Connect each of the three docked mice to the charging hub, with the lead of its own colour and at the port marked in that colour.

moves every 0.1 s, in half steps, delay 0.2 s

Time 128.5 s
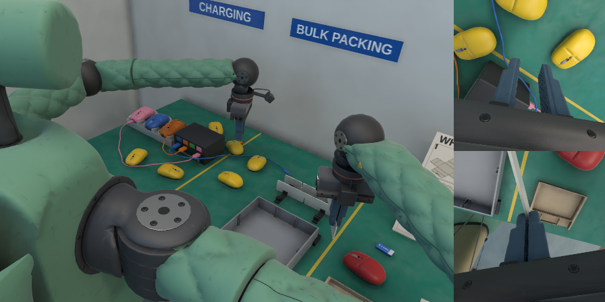C533 R564642395499600500599501485001e594603273 L521656506500600499468499405024e398614518

L571506486501538498500e580498474
L573510487501538498500
L572522491501538498500
L569538494501538498500
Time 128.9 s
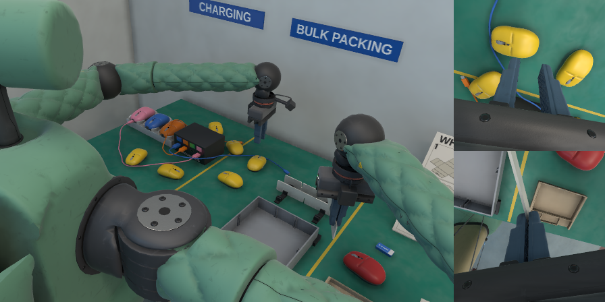C533 R564642395499600500599501485001e594602273 L537658504500600499443500418024e413613514

L567550497501536498500
L561554497503532499500
L548548499503526499500
L534532500500520500500
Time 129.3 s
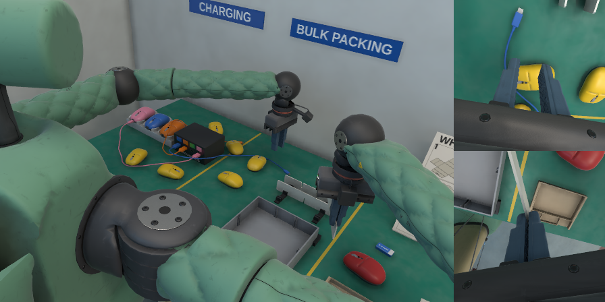C533 R564642395499600500599501485001e595603273 L552666503500600499424500436024e426618507

L516516502e532506482
L505504498
hold
L496494499501500498500
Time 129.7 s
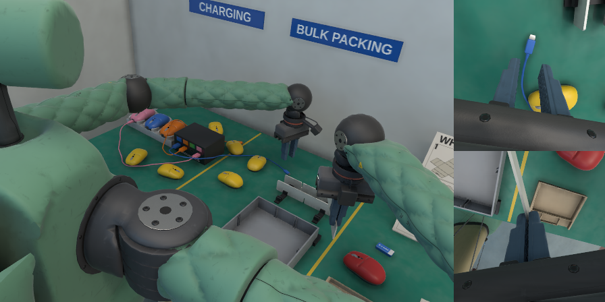C533 R564642395499600500599501485001e595604273 L558673503500600499417499445024e431619505

hold
L498498499
L498506499
L497514497502502501500
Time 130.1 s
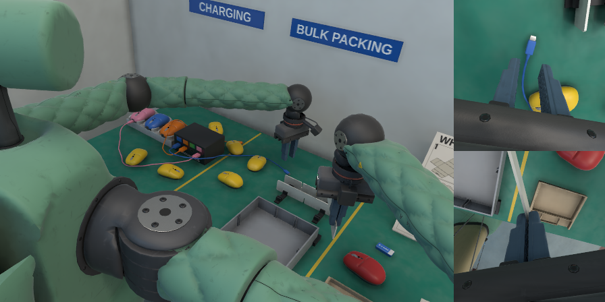C533 R564642395499600500599501485001e595603273 L558673503501600499417500445024e431619505

L495528496502504501500
L497536497500506500500
L496542499
L498540499
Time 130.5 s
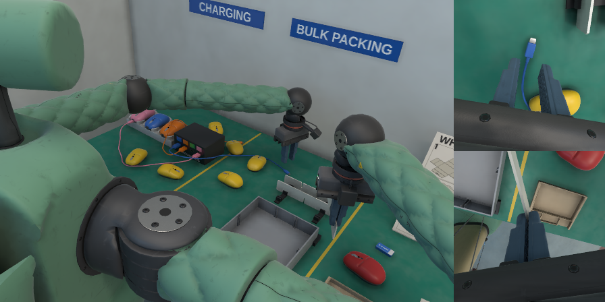C533 R564642395499600500599501485001e595603273 L558676502500600500416500446024e431621505

L498532499
L499522497
hold
L496500499
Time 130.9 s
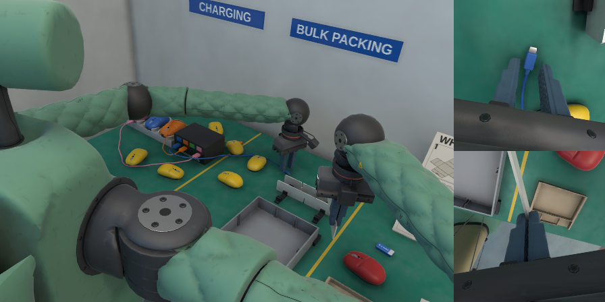C533 R564642395499600500599501485001e595603273 L558686502500600500415500448024e431626504

hold
hold
hold
L498498499
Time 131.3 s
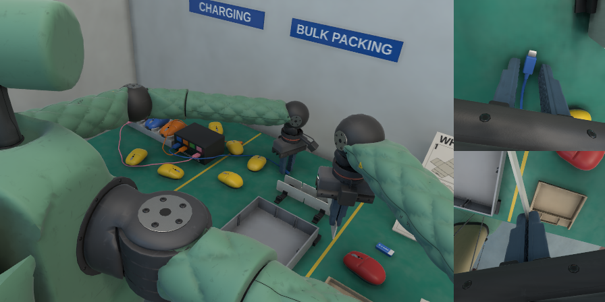C533 R564642395499600500599501485001e595603273 L558687502500600500415500448024e431627504

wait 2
L496498499
L496500499
hold
L498498499
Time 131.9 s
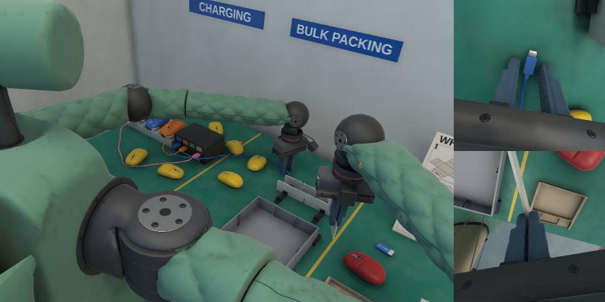C533 R564642395499600500599501485001e595603273 L558687502500600500415500448024e431627504

L498498499
hold
L498498499
L498498499
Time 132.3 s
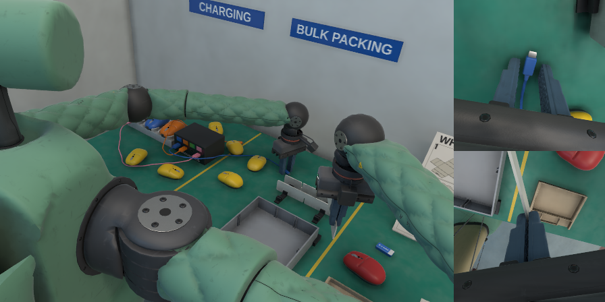C533 R564642395499600500599501485001e595603273 L558688502500600500415500448024e431627504

L498500499
L496500499
L496496499
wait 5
L498496499500500500476
hold
hold
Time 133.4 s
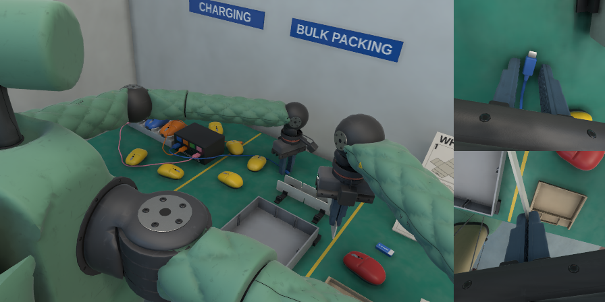C533 R564642395499600500599501485001e595603273 L558688502500600500415500448024e431627504

hold
hold
hold
L494480500
L489460500501496498500
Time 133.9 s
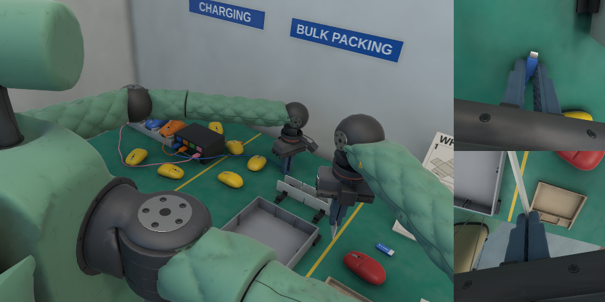C533 R564642395499600500599501485001e595603273 L558688502500600500415500448011e431627503

L484436503501492498500
L479422505500490500500
L472416511500486500500
L465416515500480500500e484460513
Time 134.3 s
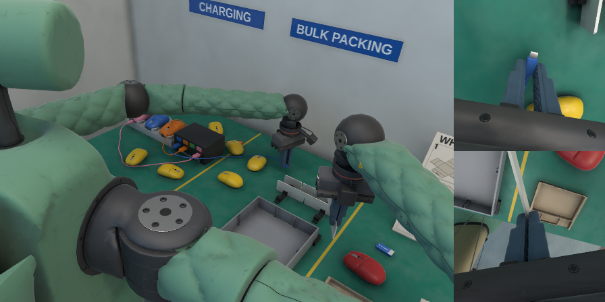C533 R564642395499600500599501485001e595603273 L556679503501600500417501444011e429624505

L457416518500474500500
L450416520500472500500
L445422522497472501500
L442426523497474501500
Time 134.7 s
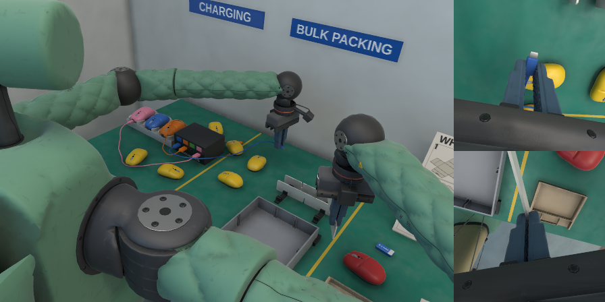C533 R564642395499600500599501485001e595603273 L547660507501600501428501430011e420614511

L440430524500474500500e460472517
L433432526500472500500
L431434525500472500500
L430440527500474500500
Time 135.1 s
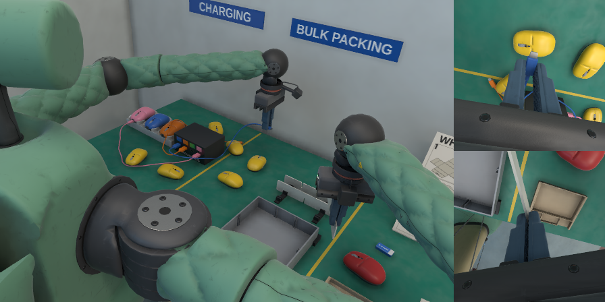C533 R564642395499600500599501485001e594603273 L535646512501600500443501418011e409608515

L429442529500474500500e450474513
L427446530499472502500
L423446533499470502500e446472512
Re504494506 L420448536500466500500e436448510
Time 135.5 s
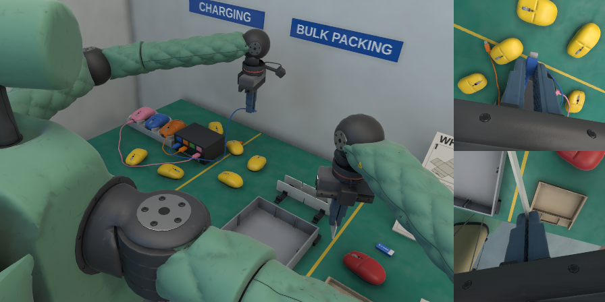C533 R564642395499600500599501485001e594603273 L523636518501600501458501409011e399604518

L420454536500466500500e431446508
L419456538498466499500
L421458539498468499500
L418462542500468500500
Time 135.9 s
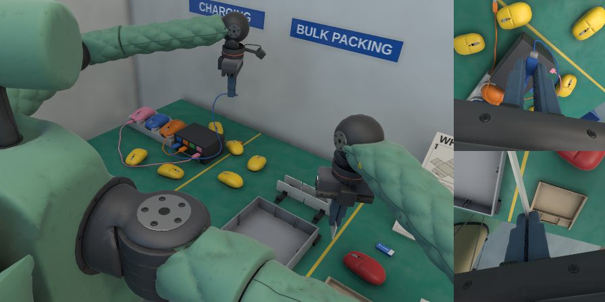C533 R564641395499600500599501485001e594603273 L505625526501600500483501401011e380594521

L421464541500470500500e446484501
L423466541499470502500
L422468543500468500500e445482499
Re505498508 L420472543500468500500e438460494
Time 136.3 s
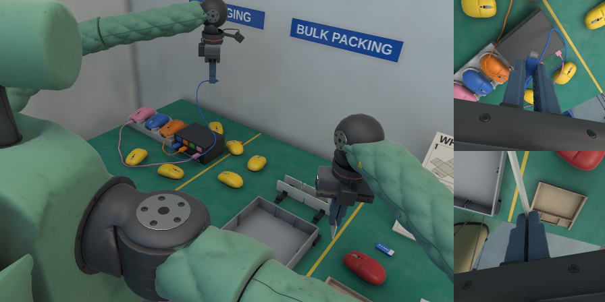C533 R564642395499600500599501485001e594604273 L489618535501600500506500400011e366591522

L417474544500470500500e437458491
L420478543500470500500
L416482548500468500500
L416490548500468500500e445502492
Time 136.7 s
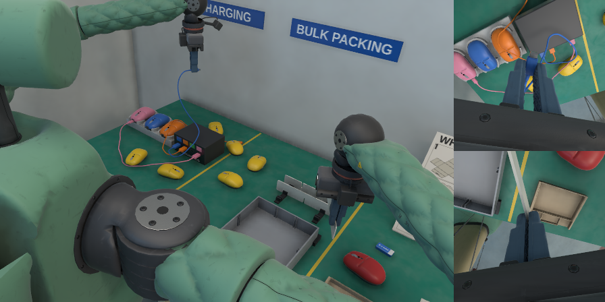C533 R564642395499600500599501485001e594603273 L475614543501600501525500403011e354585520

L414492547500470500500
L414494547500472500500
L416496548500474500500
L416498548500476500500e453504489
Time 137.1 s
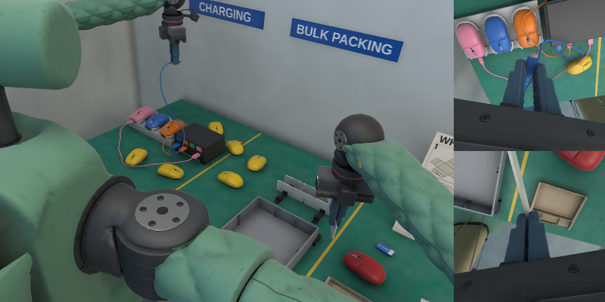C533 R564642395499600500599501485001e594604273 L456612555501600501548500412011e337585518

L417500546500476500500
L416500548500476500500
L416500548500476500500
L416500548500476500500e462504488
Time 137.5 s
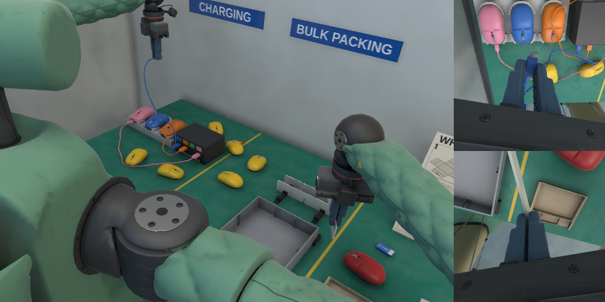C533 R564642395499600500599501485001e594604273 L439612565501600500563500422011e326586515

L418502548502476501500
L420500547502476501500
L424504544500478500500
L429504542500480500500
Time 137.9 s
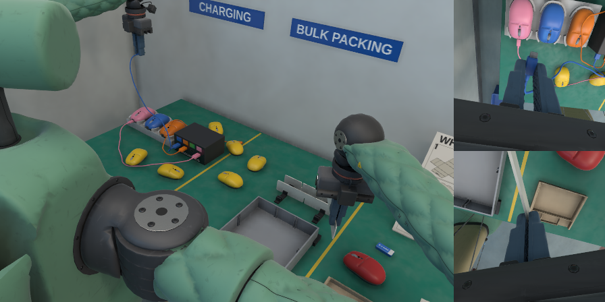C533 R564642395499600500599501485001e594604273 L422613575501600501575500434011e316587512

L442502534500484500500e485502494
L459500523500488500500
L476498512
hold
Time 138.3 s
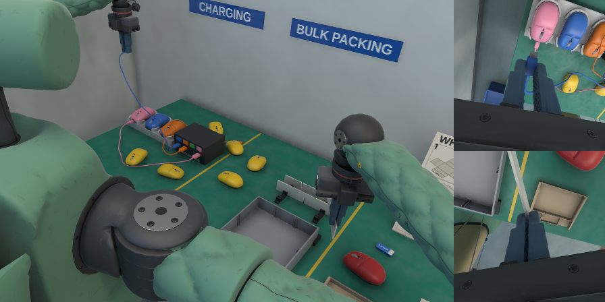C533 R564642395499600500599501485001e594604273 L411614582501600501582500443011e311588510

hold
hold
hold
R487496512500496500500 L496498499
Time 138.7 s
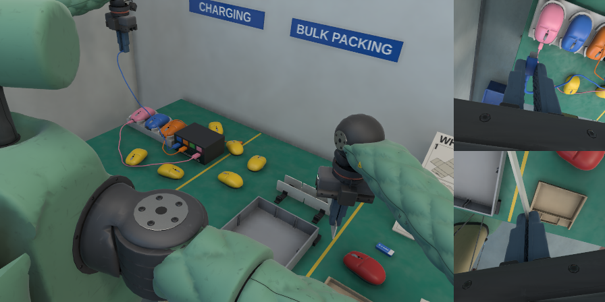C533 R564642395499600500599501485001e594604272 L410614583501600501583500445011e310588509

R473496526500492500500
R460496545500488500500
R452498555500486500500
R446498563500484500500
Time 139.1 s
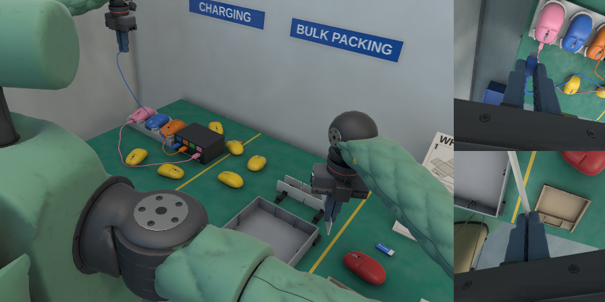C533 R559642400499600500599501490001e599603281 L410614583501600501583500445011e310588509

R442498564500482500500
R438498569502480501500
R437500566502482501500
R436498568501482498500
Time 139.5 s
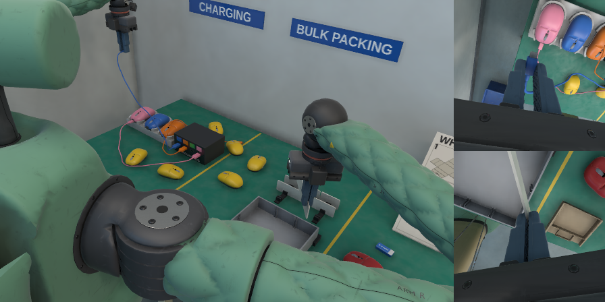C533 R549642413499600499600501502001e608603303 L410614583501600501583500444011e310588509

R436496568501482498500
R436496568502480501500
R439498565502482501500e511500630 Le512504507
R438498562500482500500
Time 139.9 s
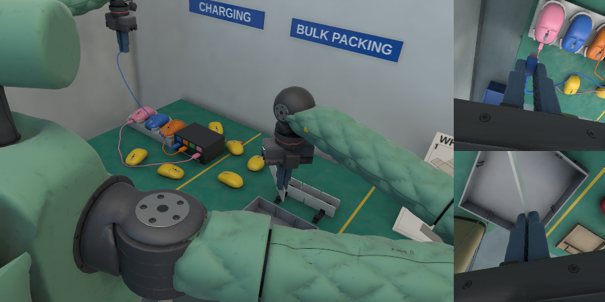C533 R536642428500600500599500516001e614605330 L410614583501600501583500444011e310588509

R438498564500482500500
R435502565500480500500
R437500566502480501500e486504627
R437500566502482501500
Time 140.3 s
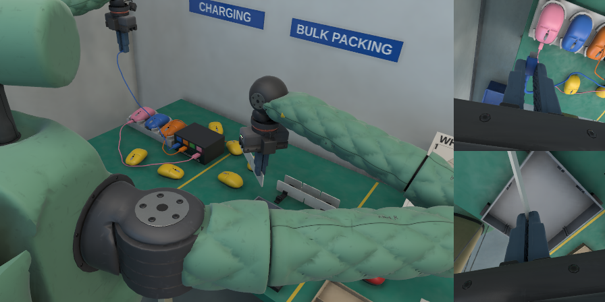C533 R523643442500600499596500529001e614605356 L410614583501600501583500444011e310588509

R438498564502482501500
R436502563500480500500e473506618
R436502563500480500500
R433502565502480501500
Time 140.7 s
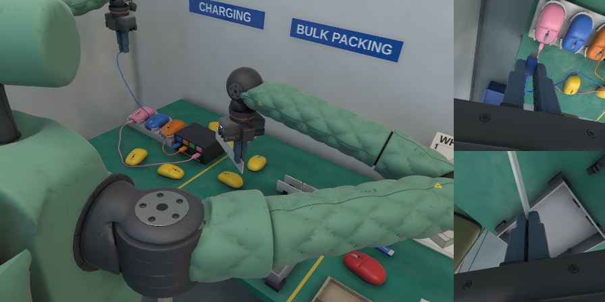C533 R510643455500600499591501541001e609605379 L409614583501600501583500444011e310588509

R436500562502480501500
R437502560502480501500e457504599
R437504560502480501500
R437508560502480501500
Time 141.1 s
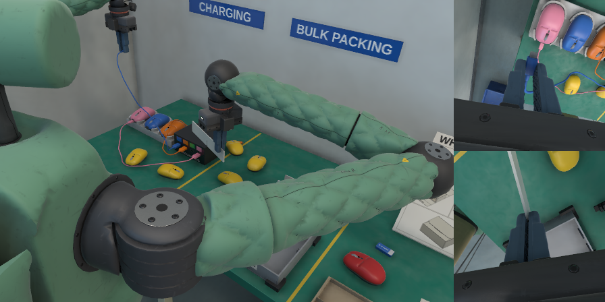C533 R498644468500600499585501553001e604606396 L409614583501600501583500445011e310588509

R434510561500480500500
R436512557500480500500
R436512557502478501500
R436514557502480501500e444510575
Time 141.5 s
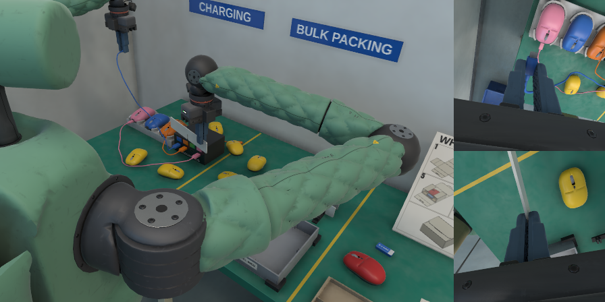C533 R483647482500600499575501566001e591607419 L409614583501600501583500444011e310588509

R435516559502480501500
R437518560502486501500
R440524557502492501500
R444532554502494501500
